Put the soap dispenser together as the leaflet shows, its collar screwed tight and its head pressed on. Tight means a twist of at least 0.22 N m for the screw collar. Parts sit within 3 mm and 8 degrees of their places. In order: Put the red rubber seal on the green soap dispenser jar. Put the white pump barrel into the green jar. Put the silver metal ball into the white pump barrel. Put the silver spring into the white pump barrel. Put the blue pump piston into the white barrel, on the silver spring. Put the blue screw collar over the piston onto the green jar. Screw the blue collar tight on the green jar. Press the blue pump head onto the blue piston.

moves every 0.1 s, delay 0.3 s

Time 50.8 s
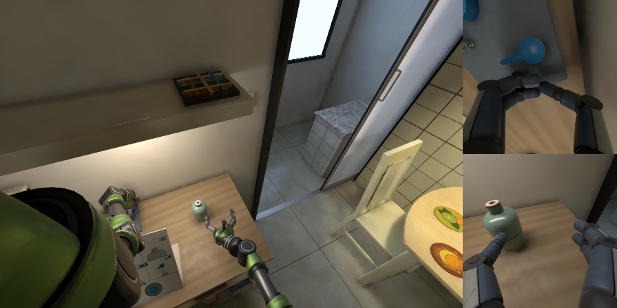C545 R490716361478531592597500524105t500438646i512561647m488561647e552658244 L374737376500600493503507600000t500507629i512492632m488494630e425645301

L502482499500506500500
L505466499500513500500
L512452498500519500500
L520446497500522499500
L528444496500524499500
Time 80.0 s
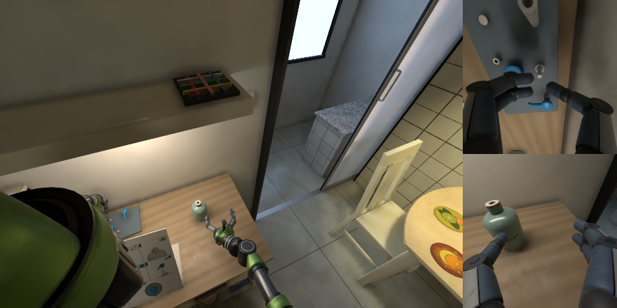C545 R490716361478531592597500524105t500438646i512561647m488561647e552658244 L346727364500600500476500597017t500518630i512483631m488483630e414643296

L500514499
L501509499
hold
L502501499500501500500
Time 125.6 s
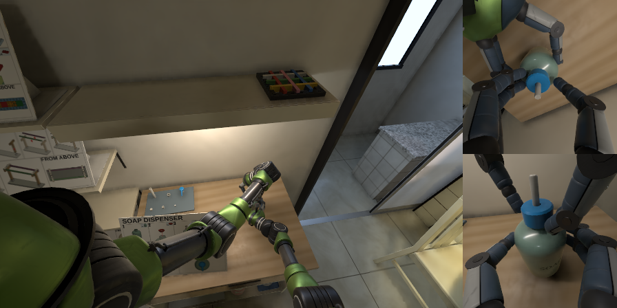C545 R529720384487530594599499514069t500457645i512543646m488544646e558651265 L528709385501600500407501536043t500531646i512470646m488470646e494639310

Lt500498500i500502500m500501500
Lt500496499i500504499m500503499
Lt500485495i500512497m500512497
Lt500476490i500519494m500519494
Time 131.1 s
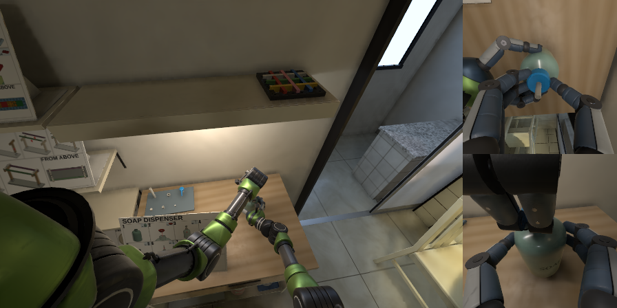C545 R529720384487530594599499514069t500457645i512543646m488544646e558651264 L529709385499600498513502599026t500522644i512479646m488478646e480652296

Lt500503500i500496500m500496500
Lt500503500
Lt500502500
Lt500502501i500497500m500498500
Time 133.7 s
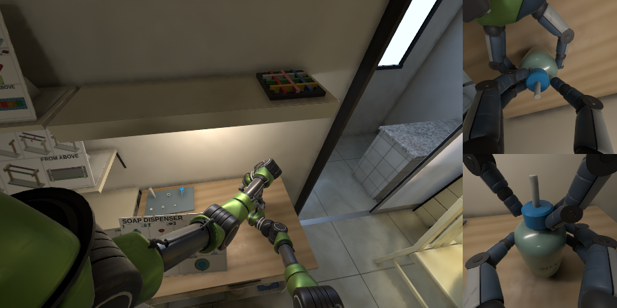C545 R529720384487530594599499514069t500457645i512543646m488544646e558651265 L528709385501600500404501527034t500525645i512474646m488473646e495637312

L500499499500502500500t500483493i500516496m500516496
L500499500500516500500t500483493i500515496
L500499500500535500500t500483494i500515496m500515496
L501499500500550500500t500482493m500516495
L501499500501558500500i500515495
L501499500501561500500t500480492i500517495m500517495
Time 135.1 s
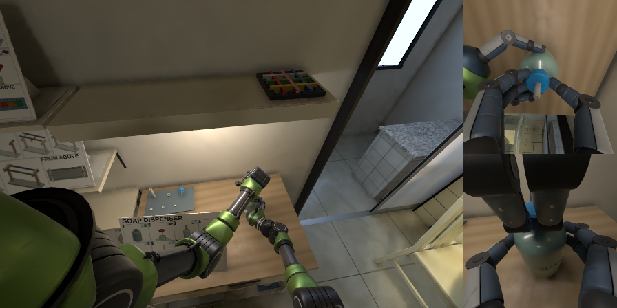C545 R529720384487530594599499514069t500457645i512543646m488544646e558651264 L529709386500600498496502600027t500521644i512477646m488476646e482651297

L499499499t500502500i500497500m500496500
Lt500503500i500496500m500496500
Lt500506500i500495500m500495500
Lt500506500m500497500
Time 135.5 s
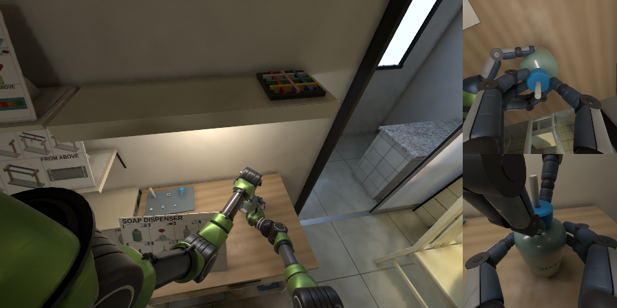C545 R529720384487530594599499513069t500457645i512542646m488544646e558651264 L529709386500600500535500594031t500524645i512476646m488474646e478652295

Lt500504501
Lt500502501
L500499499500497500500i500499500
L500500499500480500500
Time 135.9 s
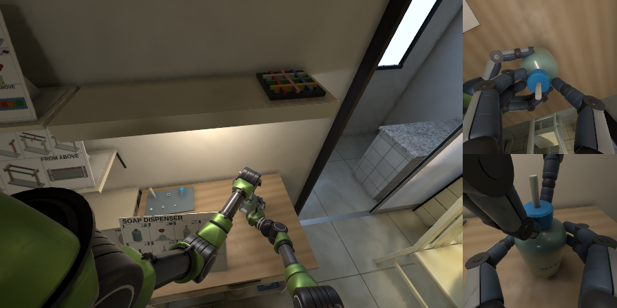C545 R529720384487530594599499514069t500457645i512542646m488544646e558651265 L529709386500600500536500593041t500529645i512471646m488470646e478652295

L500500499500458500500
L499500499500440500500
L499499500501430501500
L499499500501426501500
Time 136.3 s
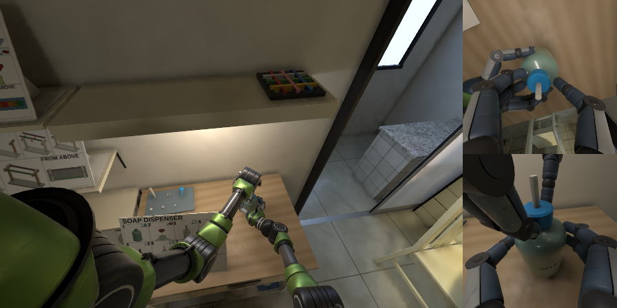C545 R529720384487530594599499514069t500457645i512542646m488544646e558651265 L529709386500600499531501595043t500531646i512470646m488470646e478652295

L499498500501425501500
L499498500501425501500
L499498499501427502500
L499497499501445502500
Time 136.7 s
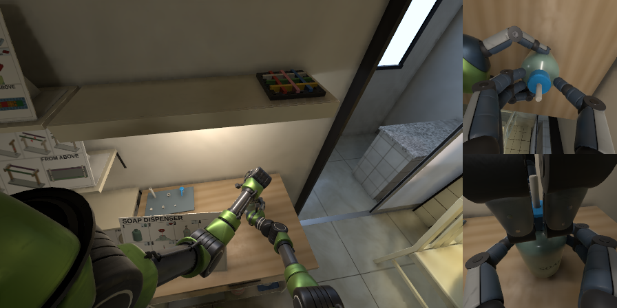C545 R529720384487530594599499514069t500457645i512542646m488544646e558651265 L528709385501600498465502594044t500531646i512470646m488470646e484649299

Lt500496500i500503500m500503500
Lt500489500i500511500m500511500
L499499499499496501500t500494498i500504499m500504499
L499499499499512500500t500498500i500501500m500501500
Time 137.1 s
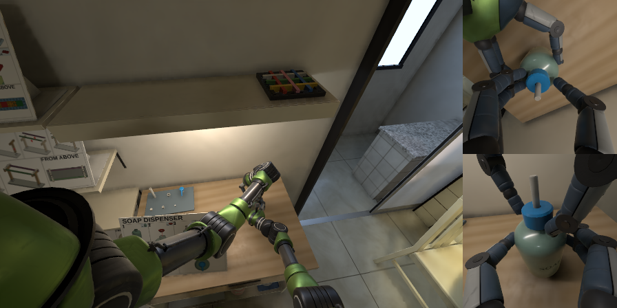C545 R529720384487530594599499514069t500457645i512542646m488544646e558651264 L528709385501600500408501539043t500531646i512470646m488470646e494639310

L499499500500529500500t500496499i500504499m500503499
L499499499500542500500t500485496i500512497m500512497
L499499499500549500500t500477490i500520494m500519494
L499499499500552500500t500475489i500522493m500520493
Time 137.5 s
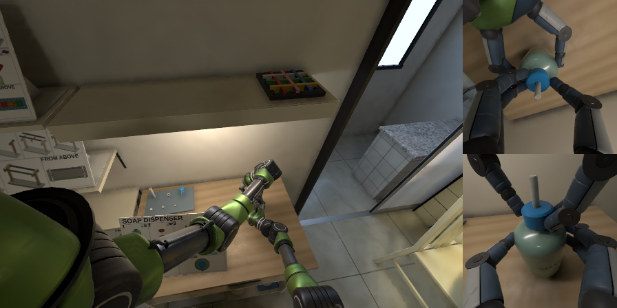C545 R529720384487530594599499514069t500457645i512542646m488544646e558651265 L528709385500600500406500535033t500524645i512474646m488474646e494638311

L499499499501552500500t500477489
L499499499501540501500
L499499498501526501500
Lt500477490i500522492
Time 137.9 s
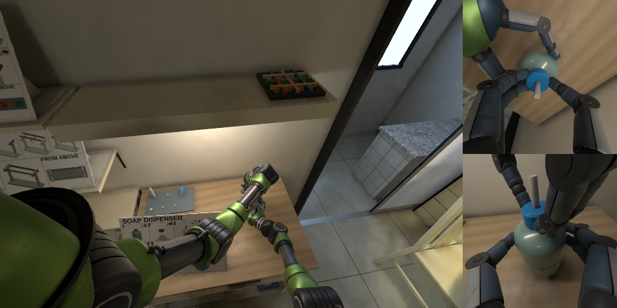C545 R529720384488530595599499513069t500456645i512542646m488543646e558651264 L529709386501600499437501578026t500520644i512476646m488477646e488646302

Ri500479497m500478496
Lm500515494
hold
hold
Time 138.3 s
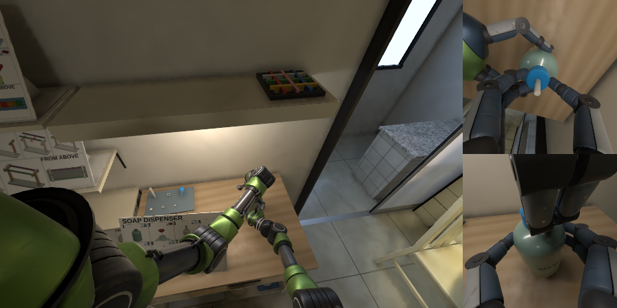C545 R529720384488530595599499513069t500455645i512541646m488542646e558651264 L529709386500600500460500592025t500520644i512475647m488480645e485648300

Lt500487495i500513496m500508497
L497499498500502500500t500499500i500501500m500501500
Lt500501500i500499500m500499500
L497497498500501500500t500502500i500498500m500497500
L497483498t500503500i500497500m500496500
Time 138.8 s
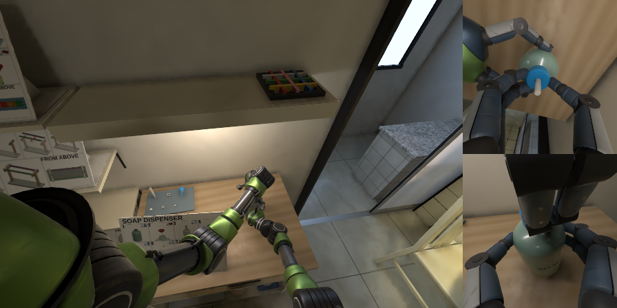C545 R529720384488530595599499513069t500455645i512541646m488542646e558651264 L529709386500600500461500592026t500520644i512475647m488480645e485648299

L496467499500498500500t500499500i500501500m500501500
L486458502501492499500t500500499i500499500m500500499
L471460505501485498500t500501500i500501500m500499500
L454475509501480498500t500503501
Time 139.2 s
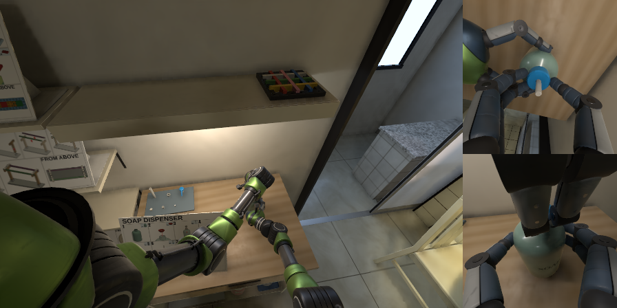C545 R529720384487530594599499514069t500455645i512541646m488542646e558651264 L528708385500600500462500593033t500524645i512473647m488476646e485649299

L441490512501477498500t500504501m500497501
R500500499499501501500 L433504514501476499500
R500500499499502501500 L431513516501477499500
R499500498500504501500 L431518517502478499500
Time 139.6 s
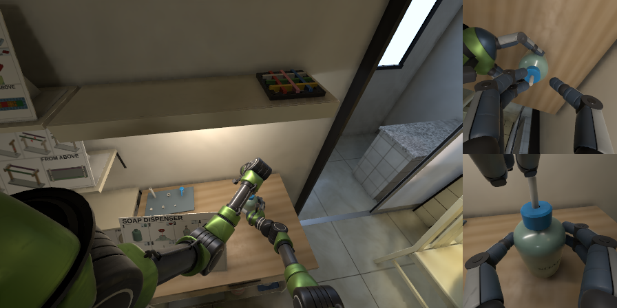C545 R529720384487530594599499514069t500456645i512541646m488543646e558651265 L522696387502600501451500587033t500525645i512473647m488475646e482650299

R499500498500506500500 L432520517502478499500
R499500498500509500500 L434521516502478499500
R498500498500511501500 L434521515502478500500
R498500498500512501500 L434522514503478500500
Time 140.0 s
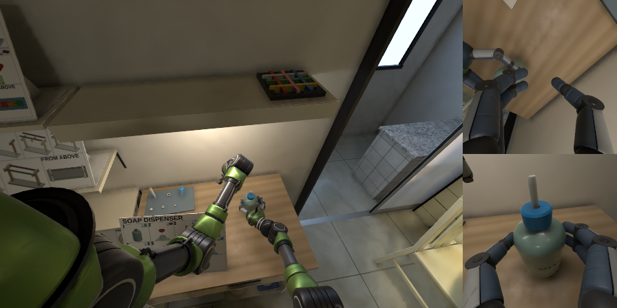C545 R529720384489530595599500512069t500456645i512541646m488543646e558651264 L498700393503600503429500571037t500527645i512473647m488474646e474651300

R498500498500513501500 L434522514503479500500
R498499498500513501500 L434523514503479500500
R498499498500513501500 L434522515502479500500
R498499498500512501500 L433521515503478500500
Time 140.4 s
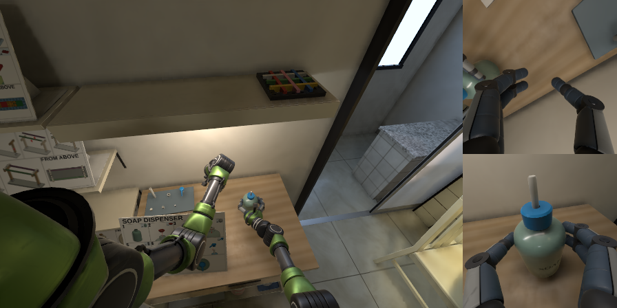C545 R529720384500530595600499501069t500456645i512542646m488543646e556652261 L478707398503600506414500552037t500527645i512473647m488474646e468651302

R498500497499510501500 L433520514503478500500
R499500497499508501500 L433519515503478500500
R499500497499506501500 L434518515502479501500
L441515514502480501500
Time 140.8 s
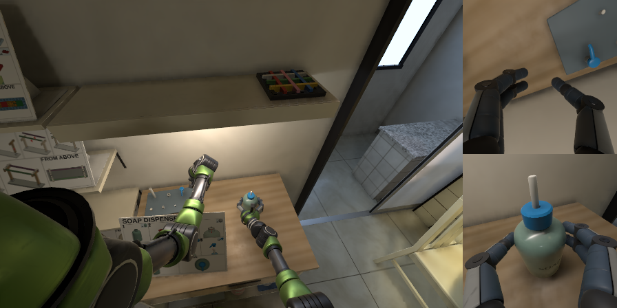C545 R529720384512530595599499487069t500456645i512542646m488543646e553653260 L457714403502600509405499531037t500527645i512473647m488474646e462649308

L451512512502483501500
L468510507502488501500
L483509503
L493508500
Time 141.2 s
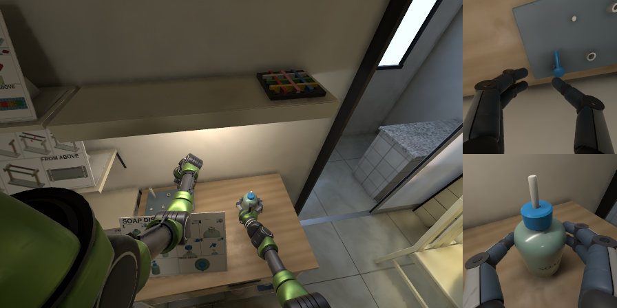C545 R529720384518531593598499482069t500456645i512542646m488543646e552653260 L437720408500599511400499508037t500527645i512473647m488474646e456642317

L498506499
L500503499
hold
L501500499500501500500
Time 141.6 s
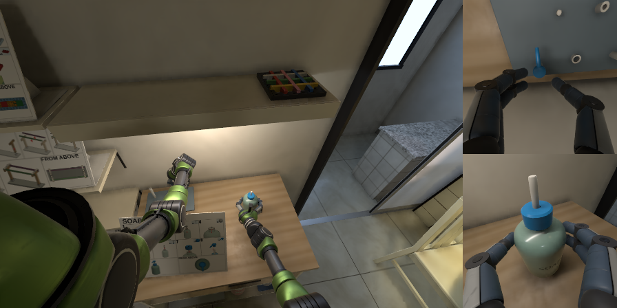C545 R529720384518531593598499481069t500456645i512542646m488543646e553653260 L431723409498599512400498501037t500527645i512473647m488474646e455640320

hold
hold
hold
hold
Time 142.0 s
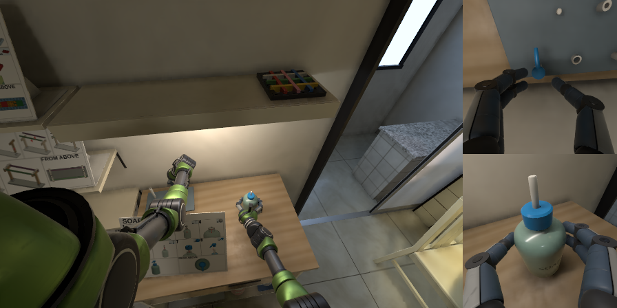C545 R529720384518531593598499481069t500456645i512542646m488543646e552653260 L431724409498599512400498501037t500527645i512473647m488474646e454639321

hold
hold
L502499498
hold
hold
L501498499
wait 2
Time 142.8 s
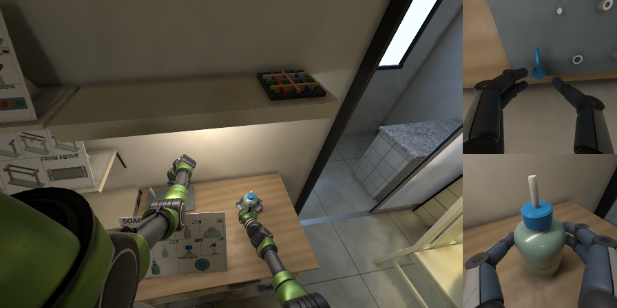C545 R529720384518531593598499481069t500456645i512542646m488543646e552653260 L431724409498599512400498501037t500527645i512473647m488474646e454639321

L499506499
L499513500500499500500
L499516500
L500514500
L501510499
L501506498
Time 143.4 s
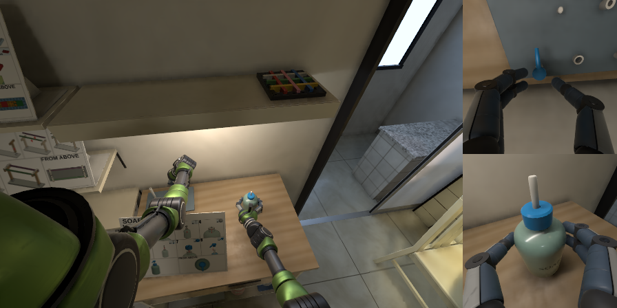C545 R529720384518531593598499481069t500456645i512542646m488543646e552653260 L431726410498599512400498501037t500527645i512473647m488474646e454638323

L501503498500501500500
hold
hold
hold
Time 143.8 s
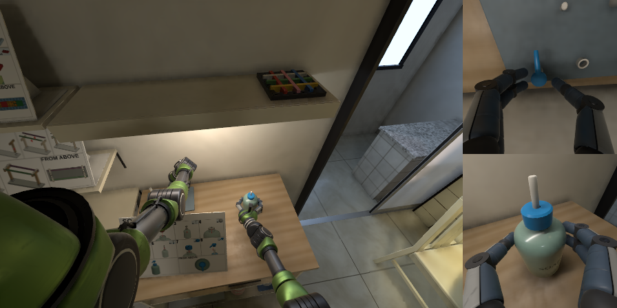C545 R529720384518531593598499481069t500456645i512542646m488543646e552653260 L431731410498599512400498500037t500527645i512473647m488474646e454633327

hold
Lt500493500i500509499m500508500
Lt500489500i500513499m500512500
Lt500489500i500512500m500512500
Lt500497499i500502499m500502499
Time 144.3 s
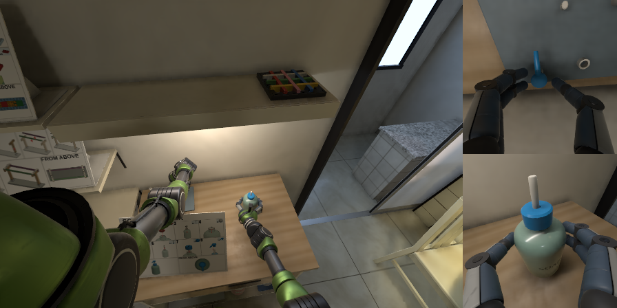C545 R529720384518531593598499481069t500456645i512542646m488543646e552653260 L431731410498599512400498501037t500527645i512473647m488474646e454633328

Lt500491496i500507497m500506497
Lt500483492i500514494m500512495
Lt500480491i500517493m500516494
Li500518493
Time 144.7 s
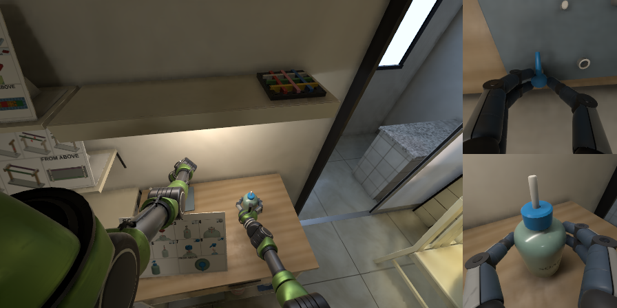C545 R529720384518531593598499481069t500456645i512542646m488543646e552653260 L431731410498599512400498501018t500518645i512482646m488483646e454633328

L500496498t500481492m500516494
L500492498
L500488497
L500484497
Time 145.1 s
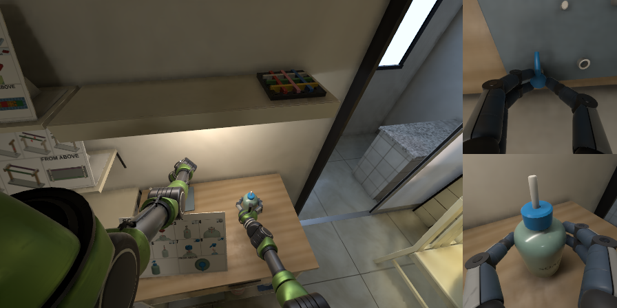C545 R529720384518531593598499481069t500456645i512542646m488543646e552653260 L431731410498599512400498501015t500516643i512483646m488484646e454633328

L500484497
R500500498
L500493498t500487495i500514495m500512496
hold
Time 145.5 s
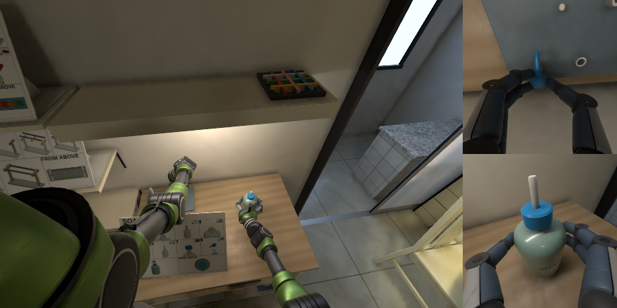C545 R529720384518531593598499481069t500456645i512542646m488543646e552653260 L431727410498599512400498501015t500516643i512483646m488484646e454637324

hold
hold
L517492495
L534484491
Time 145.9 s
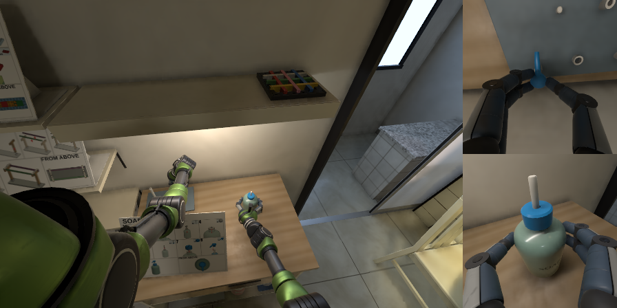C545 R529720384518531593598499481069t500456645i512542646m488543646e552653260 L431726410498599512400498501015t500516644i512483646m488484646e454638323

L552478487499501499500
L562476484498501499500t500485494i500515494m500513495
L566475483t500482493i500517493m500515494
L567475483497501499500t500480491i500519492m500517493
L567474483t500479490i500520491m500518492
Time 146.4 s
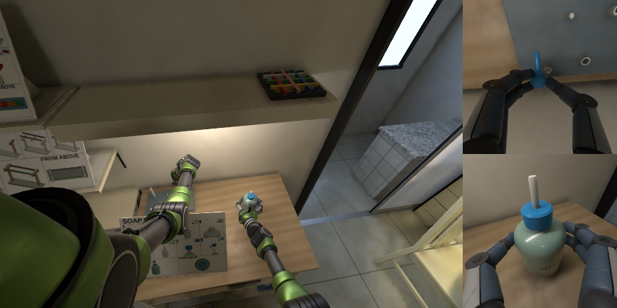C545 R529720384519531593598499481069t500456645i512542646m488543646e553653260 L438722408498599512400498501015t500516644i512483646m488484646e458642318

L568474484497501499500
L568475484498502499500
L568475484498502499500
L567475483498502499500
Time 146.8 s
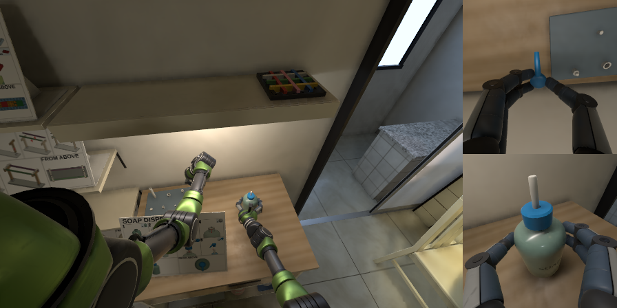C545 R529720384518531593598499481069t500456645i512542646m488543646e552653260 L459715404499600510400499503015t500516644i512484646m488485646e465645313

L567475482497501499500
L566476482497501499500
L566476482
L566476481498501499500t500482492i500518492m500515493
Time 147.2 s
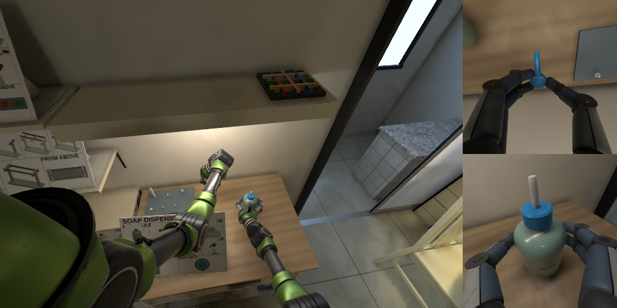C545 R529720384518531593598499481069t500456645i512542646m488543646e552653260 L482706398500600508400500505015t500516644i512484646m488485646e475645311

L567476481498502499500t500487495i500514494m500512495
L567476481499503498500
L565478482500504498500i500514495
L558481484501504497500m500511496
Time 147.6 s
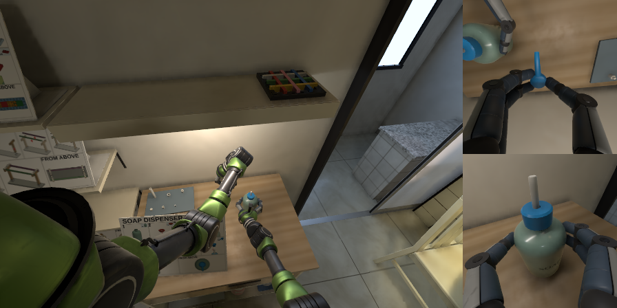C545 R529720384518531593598499481069t500456645i512542646m488543646e552653260 L500700394501600506400500505015t500516644i512484646m488485646e481643311

L549487486500504497500
L533496491498501499500
L518504495496498501500
L507506498496497502500
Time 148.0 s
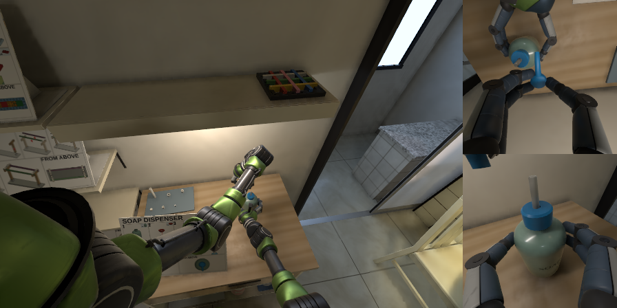C545 R529720384518531593598499481069t500456645i512542646m488543646e552653260 L522693388503600506400502509015t500516644i512484646m488485646e492639311

L502506499
L500504499
hold
hold
